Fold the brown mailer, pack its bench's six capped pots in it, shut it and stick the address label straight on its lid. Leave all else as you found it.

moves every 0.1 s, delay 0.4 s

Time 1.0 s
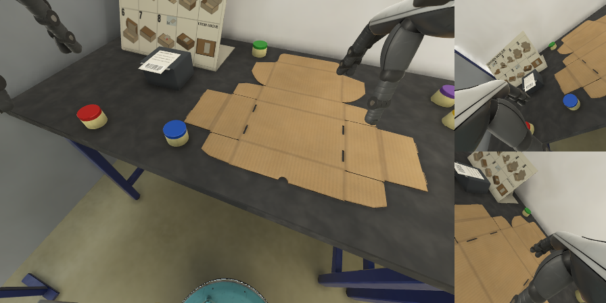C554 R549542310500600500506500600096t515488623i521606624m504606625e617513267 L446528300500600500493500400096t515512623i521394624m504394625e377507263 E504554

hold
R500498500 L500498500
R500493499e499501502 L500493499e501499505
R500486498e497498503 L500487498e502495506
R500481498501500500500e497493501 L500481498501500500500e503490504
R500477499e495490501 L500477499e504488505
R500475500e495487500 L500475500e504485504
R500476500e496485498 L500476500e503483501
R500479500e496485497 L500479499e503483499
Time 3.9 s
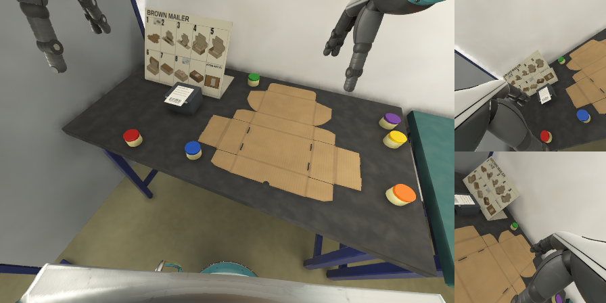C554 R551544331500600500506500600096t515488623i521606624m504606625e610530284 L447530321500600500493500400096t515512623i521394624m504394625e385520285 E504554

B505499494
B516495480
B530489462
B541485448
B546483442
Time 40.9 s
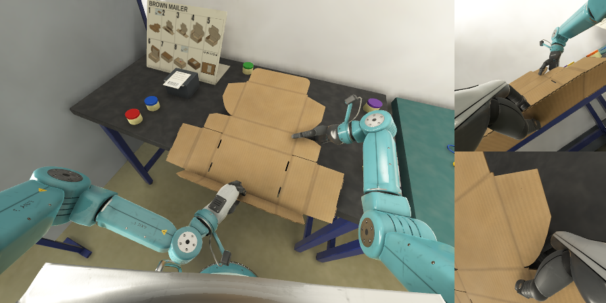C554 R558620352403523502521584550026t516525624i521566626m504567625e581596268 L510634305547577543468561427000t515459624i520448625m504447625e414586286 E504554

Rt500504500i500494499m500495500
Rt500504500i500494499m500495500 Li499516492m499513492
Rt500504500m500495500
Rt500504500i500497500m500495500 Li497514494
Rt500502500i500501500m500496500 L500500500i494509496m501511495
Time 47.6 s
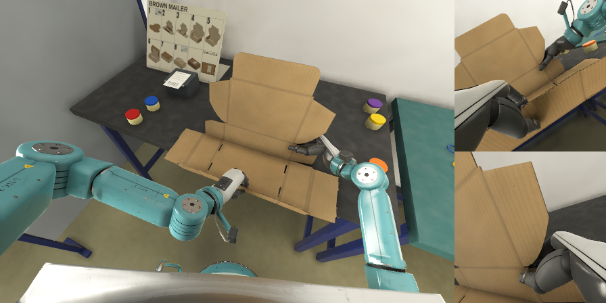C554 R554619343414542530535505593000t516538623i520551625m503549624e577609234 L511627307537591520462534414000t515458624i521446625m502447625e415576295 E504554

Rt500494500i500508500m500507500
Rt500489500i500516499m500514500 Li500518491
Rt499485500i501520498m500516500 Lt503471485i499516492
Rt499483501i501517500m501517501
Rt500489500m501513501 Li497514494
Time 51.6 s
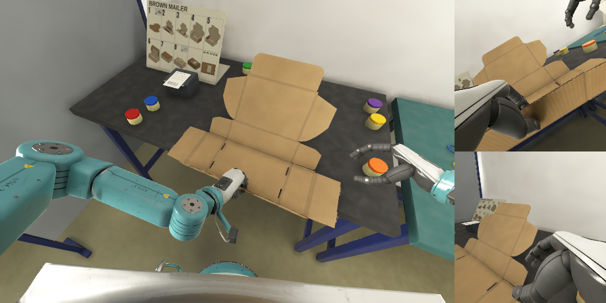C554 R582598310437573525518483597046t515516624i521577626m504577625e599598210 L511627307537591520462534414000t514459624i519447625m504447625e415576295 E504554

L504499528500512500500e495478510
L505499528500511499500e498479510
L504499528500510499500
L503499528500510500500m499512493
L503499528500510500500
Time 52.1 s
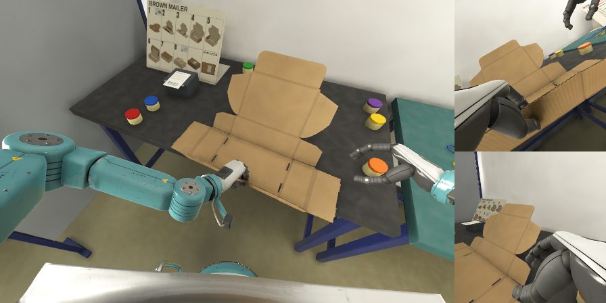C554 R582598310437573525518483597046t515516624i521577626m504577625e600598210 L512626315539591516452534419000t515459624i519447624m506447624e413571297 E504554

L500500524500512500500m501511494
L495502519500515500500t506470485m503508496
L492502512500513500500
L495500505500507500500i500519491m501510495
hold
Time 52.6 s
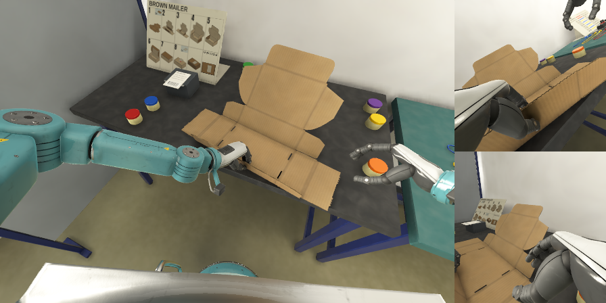C554 R582598310437573525518483597046t515516624i521577626m504577625e599598210 L514626329541591508437534430000t514459624i519447625m501449624e413562301 E504554

hold
Lt502470485i497517492
hold
L500500499500501500500
L500499500499505500500t504470485i501519491
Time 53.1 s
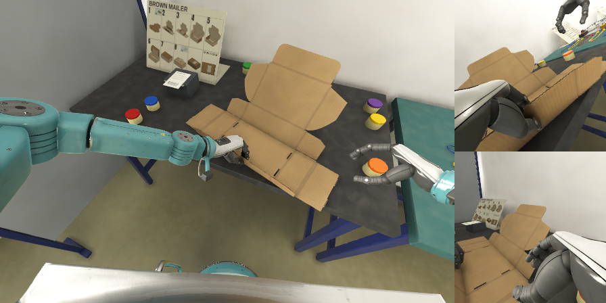C554 R582598310437573525518483597046t515516624i521577626m504577625e599598210 L512627333542591502428535440000t517459624i523447625m505449624e413558303 E504554

L500498501499510500500
L500499501500512500500
L501501500500512500500t502470485i498517492
hold
L500501500500503500500
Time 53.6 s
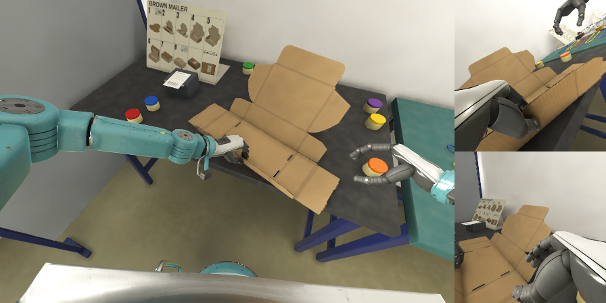C554 R582598310437573525518483597046t515516624i521577626m504577625e599598210 L512626333542591499425534444000t516459624i520446625m505449624e413557303 E504554

L500500500
hold
hold
hold
hold
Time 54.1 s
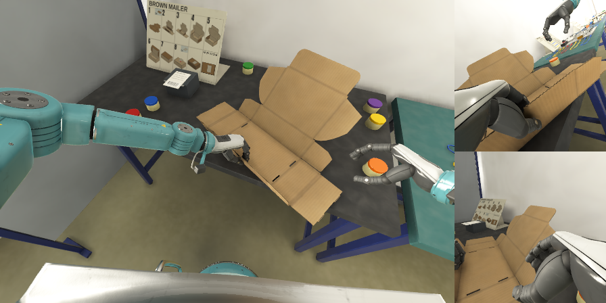C554 R582598310437573525518483597046t515516624i521577626m504577625e599598210 L512627333541591493418534455000t517459624i522446625m505449624e415554304 E504554

L500500500500499500500 B501501499
L500500499t500470485m500508496 B502502497
B502503496
L499500499500499500500 B502504494
L499500497500498500500 B502505493
L499500496 B503506492
L499501496499498500500 B504507491
L499501497500498500500 B504508490
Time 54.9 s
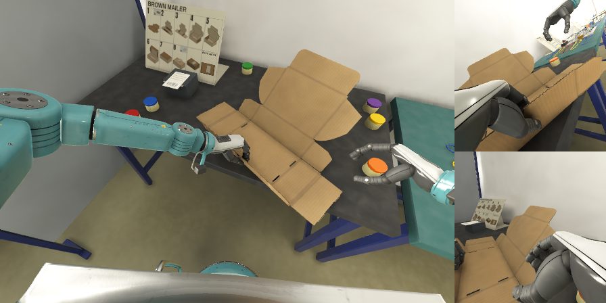C554 R582598310437573525518483597046t515516624i521577626m504577625e599598210 L512627333541591494418534454000t517459624i522446625m504449624e415555304 E504554

L499500496500498500500 B504509489
L499500495500498500500 B505509487
L499500495500497500500 B506510486
L499500495500497500500 B506511485
L499500495500497500500 B506512484
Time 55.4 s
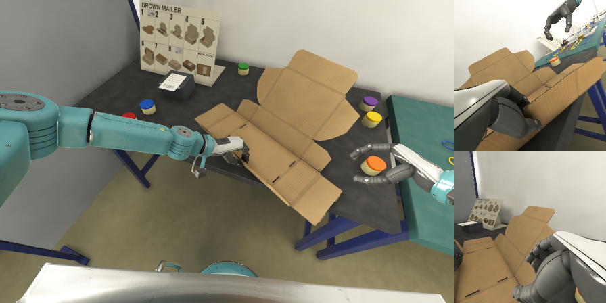C554 R582598310437573525518483597046t515516624i521577626m504577625e599598210 L512627331542591495420534451000t517459624i522446625m504449624e413555304 E504554

L499500494500497500500 B506512484
L499500493499496500500 B507512483
L499500493499496500500 B507513482
L499500493500497500500 B507514482
L499500493500497500500 B507514481
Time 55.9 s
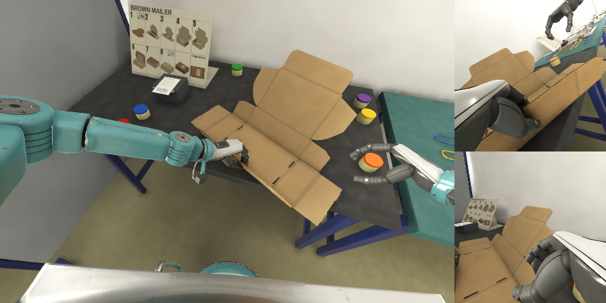C554 R582598310437573525518483597046t515516624i521577626m504577625e599598209 L511627329542591498422534447000t517459624i522446625m504449624e411557303 E504554

L499501493500496499500t500470484i498518491m501508496e497503498 B508514481
L500501493500496500500e498503498 B508515481
L500500493500496500500e498504497 B508515480
L499499492500496500500t501470485i501520490 B508514480
L499500492500496500500 B508514480
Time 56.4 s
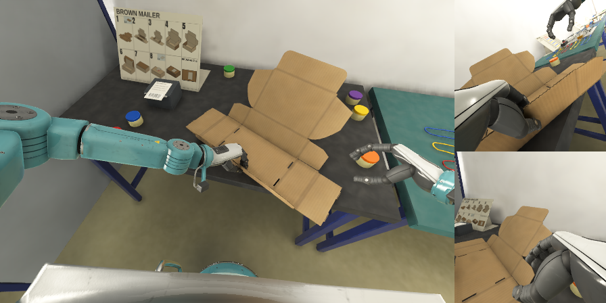C554 R582598310437573525518483597046t515516624i521577626m504577625e600598210 L511627325542591500426534442000t517459624i522446625m504449624e409559301 E504554

R501501500 L500501493499496500500 B508515480
L500500493500496500500 B507515480
L500500493500496500500 B507514481
L501500492500496500500 B507514482
L501500493500496500500i499519491 B508514482
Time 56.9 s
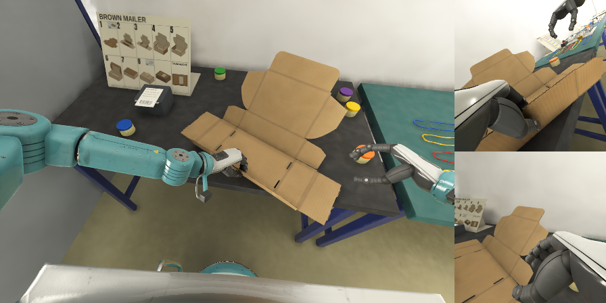C554 R582598310437573525518483597046t515516624i521577626m504577625e599598210 L511627321542591504431535436000t516459624i520447625m505448625e408561299 E504554

L500501493500497500500 B507513482
L500500494500497500500 B507512482
L501500494500497500500i497517492 B507512483
L501500494500497500500 B506512484
L500500495500497500500 B505511486
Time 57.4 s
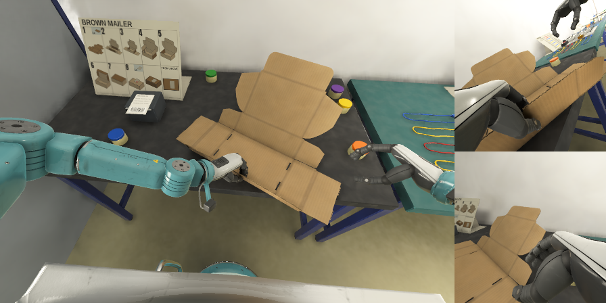C554 R582598310437573525518483597046t515516624i521577626m504577625e599598210 L511627317541591507436535431000t516459624i521447625m505448625e407564298 E504554

L501499494500497500500t499469484i495514493 B505510487
L502500494500498500500 B505510487
L501501496500498500500 B505509488
L500500497500498500500t501470485i498517492m500511495 B504508489
L500500497500498500500 B504507491
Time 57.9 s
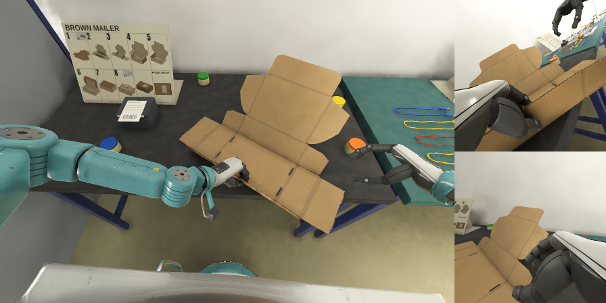C554 R582598310437573525518483597046t515516624i521577626m504577625e600598210 L511627314541591510441535427000t517459624i525448625m505448625e408567296 E504554

L501500496 B503506492
L501501497499499500500 B503505493
L501500498500499500500 B502504494
L500500498500499500500 B502503496
B501502497
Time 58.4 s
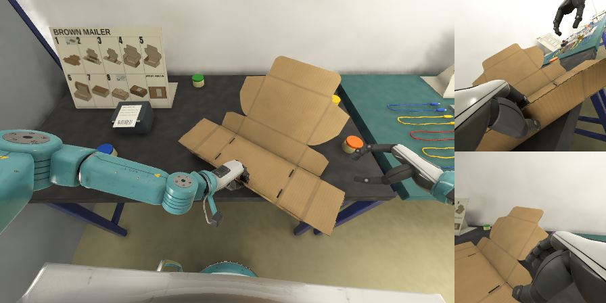C554 R582598310437573525518483597046t515516624i521577626m504577625e599598210 L511627312541591511444535425000t515459624i522447625m505447625e408569296 E504554

L500500500
hold
hold
hold
L500498499500494500500
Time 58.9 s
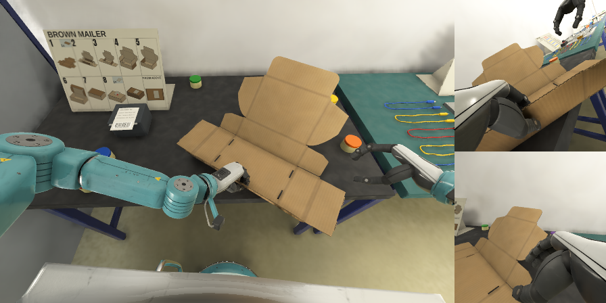C554 R582598310437573525518483597046t515516624i521577626m504577625e599598210 L511627311540591512445534424000t516459624i523447625m505447626e409570295 E504554

L500497497500487500500
L501498496500484500500
L501500497500485500500
L501502498500493500500t503470485i497515493m500513493
L501503499500501500500
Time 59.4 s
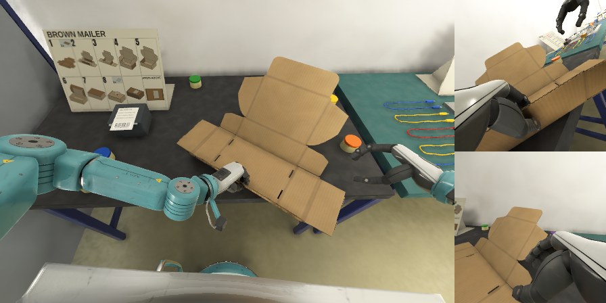C554 R582598310437573525518483597046t515516624i521577626m504577625e599598210 L511626311540591515450535421000t515459624i523448625m505447626e409571295 E504554

Li495513493
Lt504469484i493510495
Li495513494
Li499516492
R498502500499500500500
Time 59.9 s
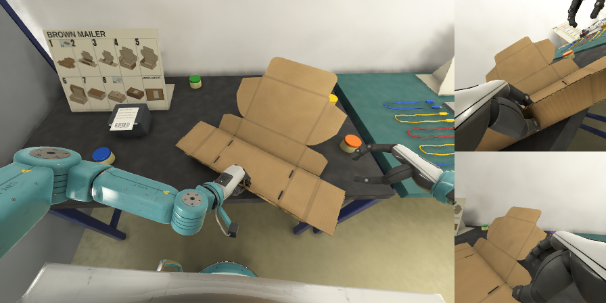C554 R582598310437573525518483597046t515516624i521577626m504577625e599598210 L512627310537591520461535415000t515460624i527450624m503446626e413578293 E504554

R488513500494503500500
R476526501488506500500
R470532501485507499500
R470532501484507499500
R471532500484507499500 Lt507470485m502514492
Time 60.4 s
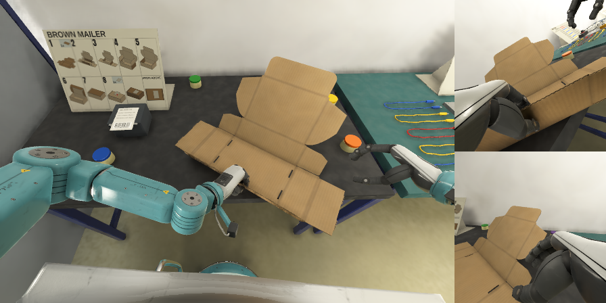C554 R581599310437574524518484597046t515516624i521577626m504577625e599598210 L512627310537591520461535415000t513459624i521448624m503446626e413577293 E504554

R472532500485507499500e479513512
R477531501488506500500
R483529501492504500500
R491525500496502499500
R497520499
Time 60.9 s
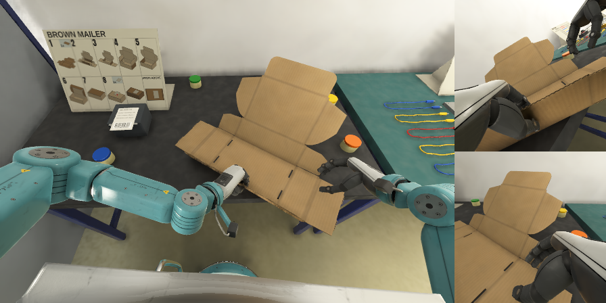C554 R566616310440579510531511595046t515516624i521577626m504577625e593602213 L512627310537591520461535415000t513459624i522448624m503446626e413577293 E504554

R500512499
R500504501 L499500500
R498503503499497500500m500502501 L498500500e499496502
R495502507499495501500m499503501 L495500500t508469485i498515493
R494502509499494501500m499505502 L494500500499499501500
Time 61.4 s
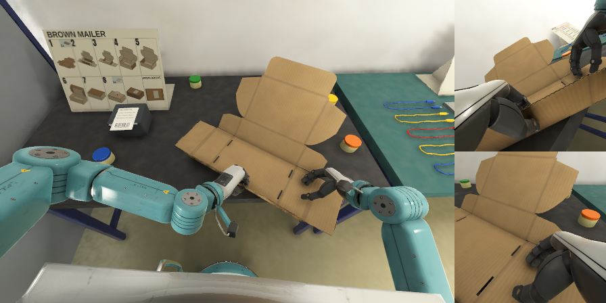C554 R560629310441580505536520591046t515516624i521577626m504577625e585606215 L512627310537591520461535415000t513459624i522448624m503446626e413577293 E504554

R494502510499494500500m499506502 L494500500
R494502510499494500500 L495500501499499500500
R493502510500494500500m499508503 L495500501499499500500
R493502510500494500500m499509503 L494500500
R493502510499494500500 L495500500
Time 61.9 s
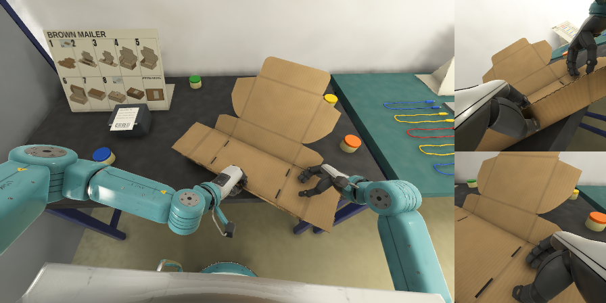C554 R558630313440580501530520593045t515516624i521577626m504574624e587606218 L510627310537591519461534414000t514459624i522448625m503446626e412576293 E504554

Rm500510503 L497500501
R499501502 Li497517491
R500492500m500510502
R500480500m499510502
R500472501m500502500 L500500500500499500500
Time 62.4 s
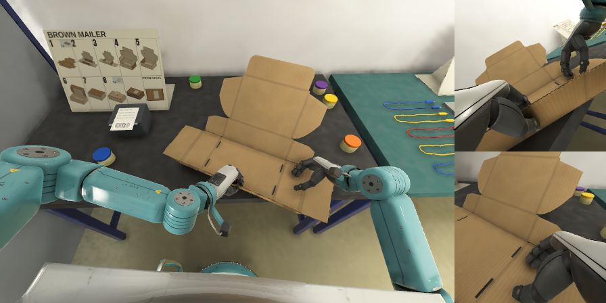C554 R555629318441581495520520596045t515516624i521577626m504575625e588606227 L507627310537591519462533414000t515459624i523447625m503447625e410576292 E504554

R500473500m500495499
R500484500m500494498
R500494500m500495499
L500500500
R500500500
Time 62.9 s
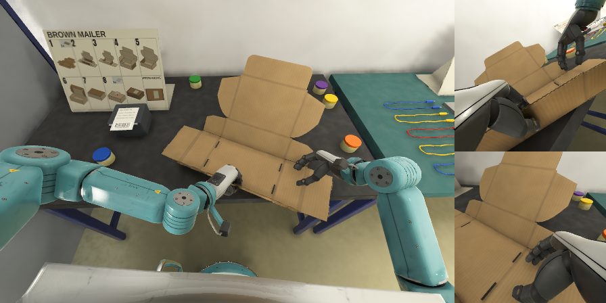C554 R555621318441580495520521596050t515516624i521577626m504584627e590605230 L507627310537591519463533413000t514459624i520447624m503447625e409576292 E504554

R502498499502500500500 L500500500499500501500
R515487495508500501500 L501501502495500503500
R529475489514500502500 L502501505490500504500
R536470486518501502500 L503502506488500505500
R536471487519501502500e506494464 L503502506488500506500e509485514
